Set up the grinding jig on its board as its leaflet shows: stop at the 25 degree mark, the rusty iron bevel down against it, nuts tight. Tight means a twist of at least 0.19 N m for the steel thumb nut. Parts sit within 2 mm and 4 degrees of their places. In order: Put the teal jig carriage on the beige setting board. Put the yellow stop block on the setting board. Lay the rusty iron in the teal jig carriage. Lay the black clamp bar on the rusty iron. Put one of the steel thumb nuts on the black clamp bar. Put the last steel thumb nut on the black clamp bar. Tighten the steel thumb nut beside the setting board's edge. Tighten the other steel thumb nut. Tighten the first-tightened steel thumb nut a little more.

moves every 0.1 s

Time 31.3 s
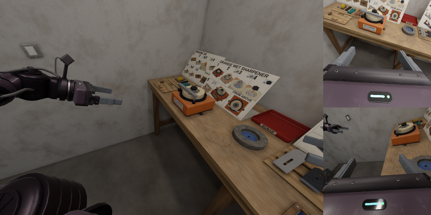C536 R593566296434519573575524561110e615591184 L456558349574545550559493419110e380569256

R500499499 L500499499
R500498499 L500498499
R500495499e500495500 L499495499e500495500
R499490499e500490500 L499490499e500490500
R499485498e500485500 L500485498e500485500
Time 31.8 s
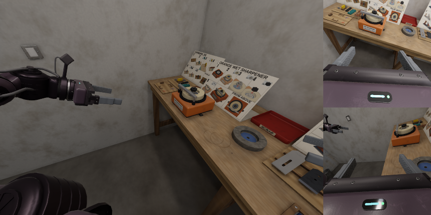C536 R593565296434519573575524561110e615591184 L456558349574545550559493420110e380569256

R500481498e500482500 L500481498e500481501
R500477499e501479501 L500477499e500479502
R500475499e502478502 L500475499e499478504
R500477499e501479501 L500477499e500480503
R499479499e500480501 L499478499e500480501
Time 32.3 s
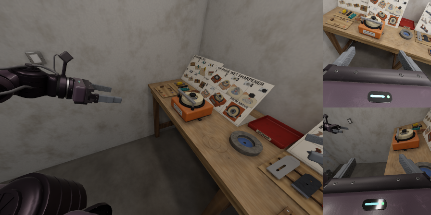C536 R593564296434519573575524561110e615591185 L457556349574545550559493419110e380569257

R499479499e500480500 L499479499e500479500
R500480499e500480500 L499481499e500480500
R500480499e500480500 L500480499e500480501
R499481499e500481500 L500480499e500480500
R499482498e500482500 L500481499e500481500
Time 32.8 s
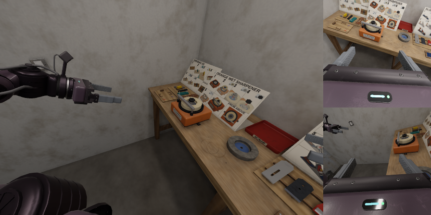C536 R593564296434519573575524561110e615591185 L457556349574545550559493419110e379569257

R500482498e500482500 L499481499e500482501
R500481499e500481500 L499481499e500482501
R500480499e500480501 L500480499e500481501
R499478499e500479501 L500479499e500479501
R499478499e500479500 L500478498e500478500
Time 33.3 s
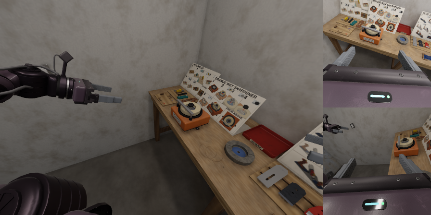C536 R593564296434519573575524561110e615591185 L457556349574545550559493419110e379569257

R500479498e500479500 L499479498e500479500
R500480498e500479500 L499479499e500479500
R500479499e500479500 L500478499e500479501
R499479499e500479501 L500479499e500479501
R499478499e500479501 L500478499e500479501
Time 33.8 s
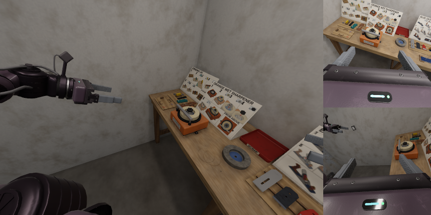C536 R593564296434519573575524561110e615592185 L457556349574545550559493419110e379569257

R499479499e500479500 L499479499e500479500
R500479498e500479500 L499479498e500479500
R500481498e500480499 L499481498e500479499
R500485499e499482499 L500485499e500482498
R499490499e499487499 L500490499e500487499
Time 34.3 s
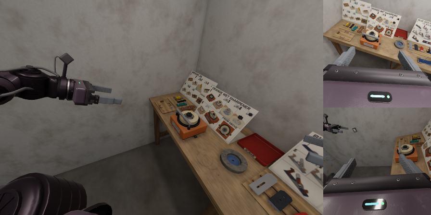C536 R593565296434519573575524561110e615591185 L456558349574545550559493420110e380569256

R499494499e499493500 L500494499e500493500
hold
hold
R500499498
hold
hold
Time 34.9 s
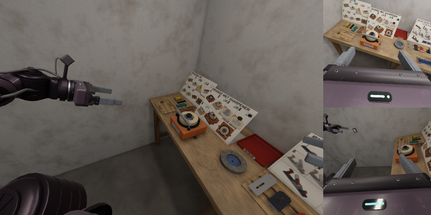C536 R593566296434519573575524561110e615591184 L456558349574545550559493419110e380569256

B500502499
B502506496
B504511491
B506517486
B507523482
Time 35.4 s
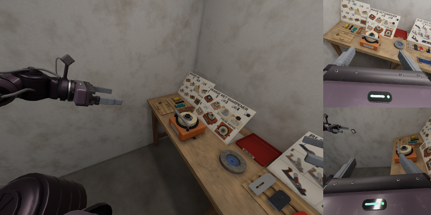C536 R593566296434519573575524562110e615591185 L456558349574545550559493420110e380569255

B509529478
B511534474
B512539470
B514543466
B516546463
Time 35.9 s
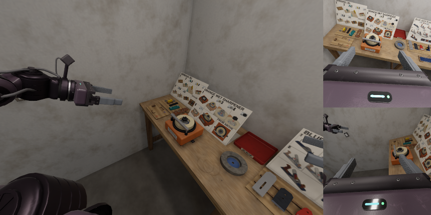C536 R593566296434519573575524562110e617591185 L457558349574545550559493419110e381569253

B517550461
B518554458
B520557455
B521559453
B521560453
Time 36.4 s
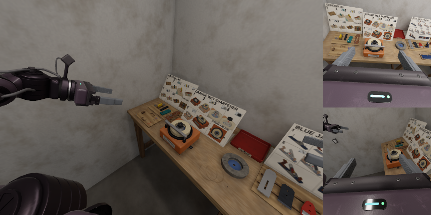C536 R593566296434519573575524561110e618591184 L457558349574545550559493419110e382569252

B521562451
B522563450
B522563450
B522563451
B522563451
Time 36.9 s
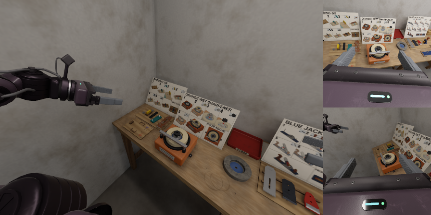C536 R593566296434519573575524561110e618591184 L457558349574545550559493419110e382569251

R500499499 B521561452
B521559453
B520557455
B519555457
B517552459
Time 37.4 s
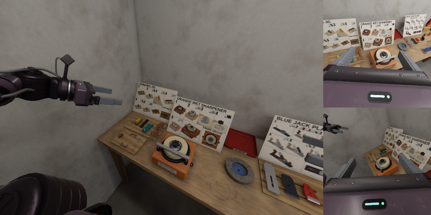C536 R593566296434519573575524561110e618591184 L457558349574545550559493419110e381569252

B516548462
B514544466
B513539469
B512535472
B510530476
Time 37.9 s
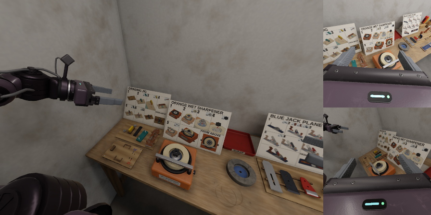C536 R593566296434519573575524561110e617591184 L457558349574545550559493419110e381569253

B508525481
B506519485
B504514489
B502508494
hold
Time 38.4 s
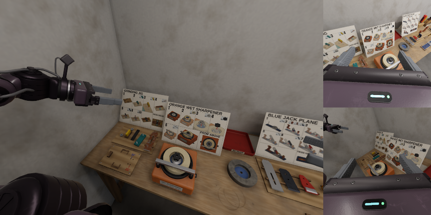C536 R593566296434519573575524561110e615591183 L457558349574545550559493419110e380569255

hold
hold
hold
hold
hold
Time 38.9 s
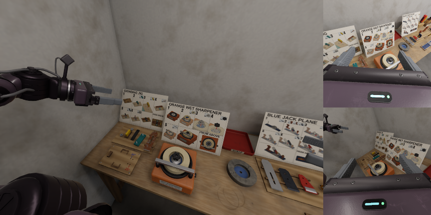C536 R593566296434519573575524561110e615591184 L456558349574545550559493419110e380569256

hold
hold
hold
hold
L500499499
L500499500501500501500
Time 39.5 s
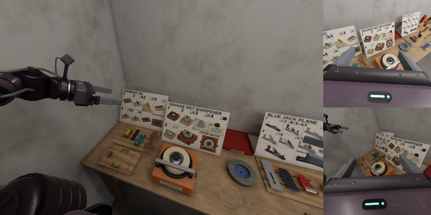C536 R593566296434519573575524561110e615591184 L457558349574545550559493419110e380569256

L501498501501500503500
L502497501501500504500
L504497502502500505500e498488507
L505497504503500506500e499486506
L506496504504501506500e498486509
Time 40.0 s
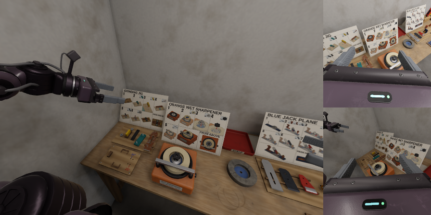C536 R593566296434519573575524561110e615591184 L459557351570550552559502419110e379564259

L508495504504501507500e500485511
L510494505504501508500e498482515
L513494506505501508500e501482517
L515494506506502508500e502484519
L518494505506503508500e502484521
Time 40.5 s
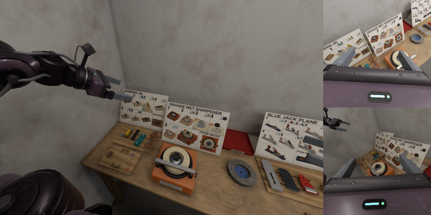C536 R593566296434519573575524561110e615591184 L466554355563555555555518418110e379555267

L520494505506503508500e503484524
L523494505507504507500e505485525
L526495504507505506500e506488526
L528495503507505505500e508491529
L529495502506505504500e510492531
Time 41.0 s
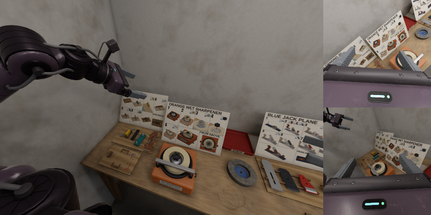C536 R593566296434519573575524561110e615591184 L480551358561556556544535418110e382548281

L530496501506506503500e510495530
L530496501506506501500e511500530
L529496500506505499500e512506530
L527496500505504498500e512511530
L525496500505504496500e513515527
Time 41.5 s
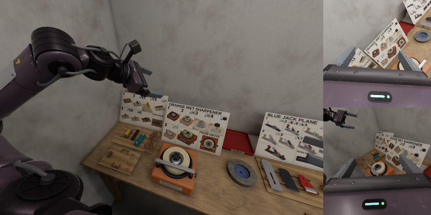C536 R593566296434519573575524561110e614591184 L497549359566550556537544418110e388549297

L521496502504503494500e511519523
L516495503503501493500e511522521
Re501499501 L510496504502499492500e511526518
L505500507501498491500e511533513
L501506511499497490500e510541510
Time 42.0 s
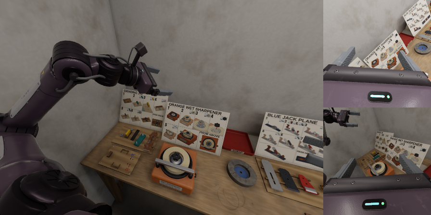C536 R593566296434519573575524561110e614591184 L504549362573538558543541419110e394562307

L498514513497496490500e511543505
L495522514495495490500e511546499
L490530515493494491500e511549492
L484535515492492491500e511549484
L478539515491490492500
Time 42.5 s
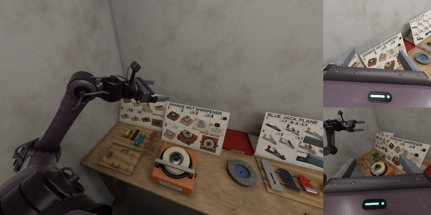C536 R593566296434519573575524561110e614591184 L499564371572532562558521422110e400589304

L472543514491489494500
L467546512490487496500
L462550509489486497500
L459552505490485498500
L456552500490485500500e508525459
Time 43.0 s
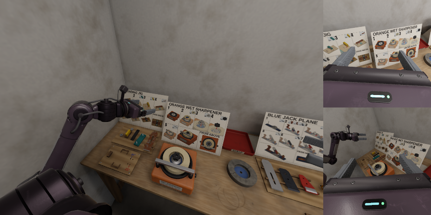C536 R593566296434519573575524561110e615591184 L478592377556541572578503437110e404610284

L454551496489485501500e508520461
L454551492489485502500e507514461
L454548488490486503500e506510462
L455544484490487503500e505507464
L458541481490488504500e505504467
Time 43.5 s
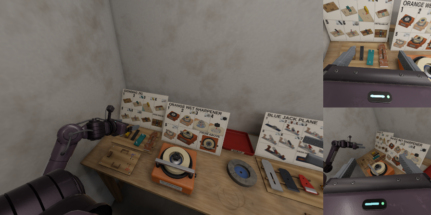C536 R593566296434519573575524561110e615591184 L453619371535558574592496460110e408618262

L461537480491489504500e505501470
L464532480492490504500e504500473
L467527480493491504500e504499477
L472521481494493503500e503498481
L478517484495494503500e503498485
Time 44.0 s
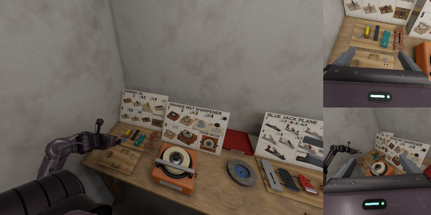C536 R593566296434519573575524561110e615591184 L435634361518569570597499476110e411618246

L483513487496495502500e502498489
L488508491497497501500e501499493
L494504495
L498501498
L499500499500500501500
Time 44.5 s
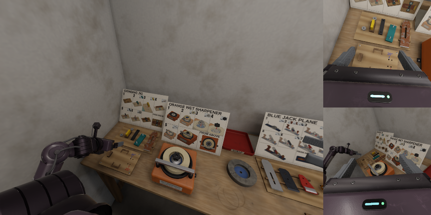C536 R593566296434519573575524561110e615591184 L431638358514572568598500480110e412617243

hold
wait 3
L499499499
L499499498
hold
hold
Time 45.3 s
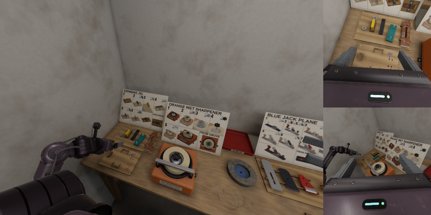C536 R593566296434519573575524561110e615591184 L431638358514572568598500480110e411617242

L504505505500501500460
L510512512500503500460
L516519520500504500460
L520525526499505500500
L524529529499507500500
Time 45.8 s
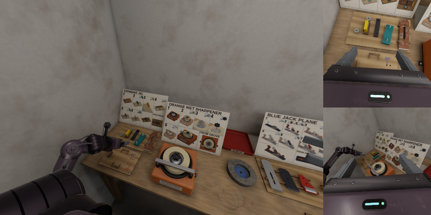C536 R593566296434519573575524561110e615591184 L439648368519573566596500472092e412620249

L526531531500507500460e507509528
L526531531500507500471e509509529
L526530530500507499500e508507531
L524528528500507499500e508504530
L521525525500506500500e509503528
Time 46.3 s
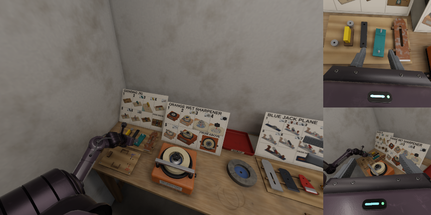C536 R593566296434519573575524561110e615591184 L453665385528573562592499460056e416623265

L515518519500504500500
L510511512500503500500
L505504505
hold
hold
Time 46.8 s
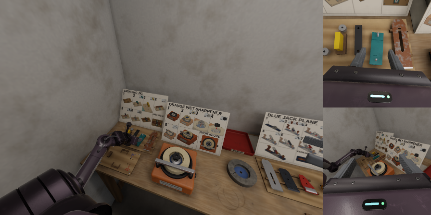C536 R593566296434519573575524561110e614591184 L457669389530574561590500456056e418624272

hold
L502506503
L504513508
L505517512
L506519514
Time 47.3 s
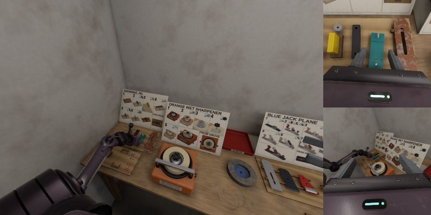C536 R593566296434519573575524561110e615591184 L459676394530574561590500456056e420624275

L505516511501500500500e510503511
L503511506
L501505501
L499500500
hold
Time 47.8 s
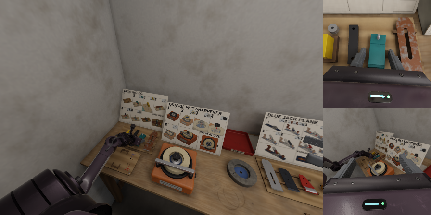C536 R593566296434519573575524561110e614591184 L461680396530573561590500456056e422625279

hold
L500500499500500500460
L500500499500500500460
L500499499500500500460
hold
L500499499500500500460
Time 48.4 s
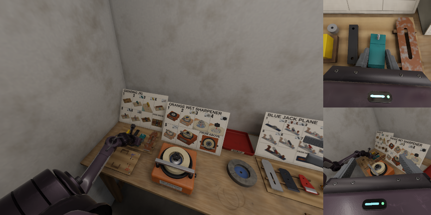C536 R593566296434519573575524561110e615591184 L461680396530573561590500456039e422624279

L499499499500500500490
L499498499500500500490
L499491499500500500490
L499482498
L494475492500499500500
L487473483500498500500e493499484
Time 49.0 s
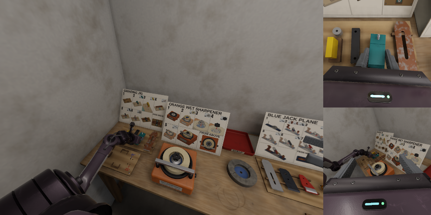C536 R593566296434519573575524561110e614591183 L460674395529574561590500457039e420624277

L479482471501497499500e491500471
L474494462501497499500e488499462
L471499459500497500500e489496459
L471500459500496500500e492494458
L471500460500496500500e494492458
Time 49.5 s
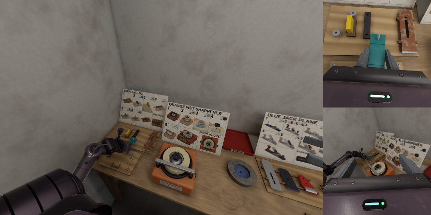C536 R593566296434519573575524562110e615591184 L446669376526573563593500463039e415622256

L471501461500496500500e496490459
L475505466500497500500e499490465
L480511472500497500500e501493472
L488513484e503497484
L495513494
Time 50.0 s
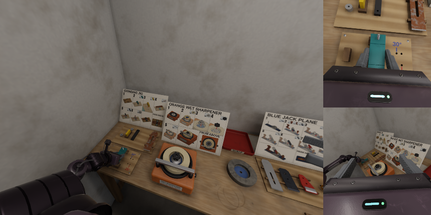C536 R593566296434519573575524562110e615591184 L434673360522573565595500468039e414618239

L499509498
hold
hold
hold
L499502499500500506500
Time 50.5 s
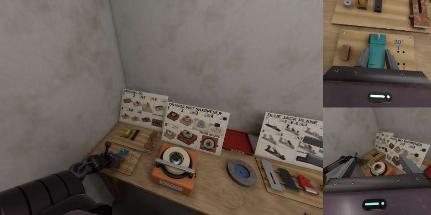C536 R593566296434519573575524561110e615591184 L434676360522573564595500468039e415618239

L499504499499500511500
L500503500
L500500501500500502500
L499500501503500500500
L500501499505500499500
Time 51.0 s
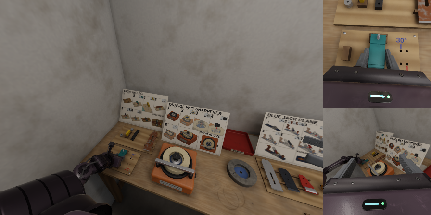C536 R593566296434519573575524561110e615591184 L433678360515575565594510468039e415618238

L501500499
L502500499500500499500
L501501499498500494500
L500502499497500490500
L500502498
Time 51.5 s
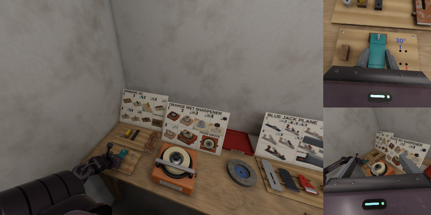C536 R593566296434519573575524561110e615591184 L434679360521573565595502468039e415618239

L500501498500500498500
hold
hold
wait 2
L500500499500500500514
L500500499500500500510
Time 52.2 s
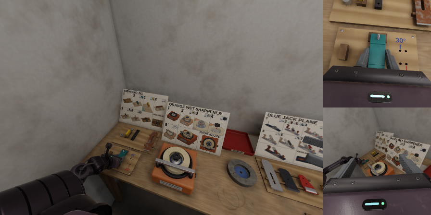C536 R593566296434519573575524561110e615591184 L434679360522573564595500468039e414618239

hold
hold
hold
hold
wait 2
L499492499
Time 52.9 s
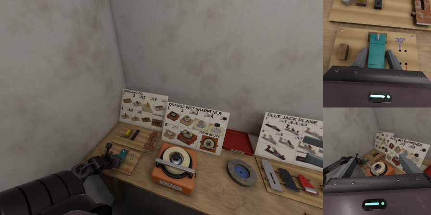C536 R593566296434519573575524561110e615591184 L434679360522573564595500468049e414618239

L499483500e499500500
L499476506e497501506
L500474515
L499482530501500500500
L498493542501500499500
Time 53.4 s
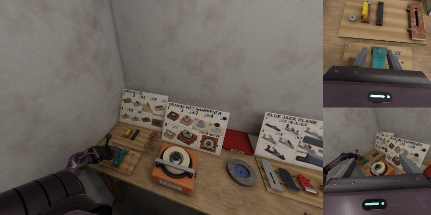C536 R593566296434519573575524561110e615591185 L434668370522573565595500468049e412619246

L498497546e498506546
L499498546501500500500e501505545
L499498546e502502545
L499497544501500500500e503499544
L499496539
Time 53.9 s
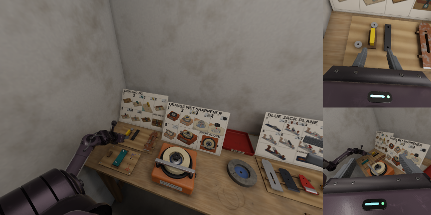C536 R593566296434519573575524561110e615591184 L434667395523572566595500468049e412620271

L498497533501499500500
L499498524
L500499515501500500500
L500499507
hold
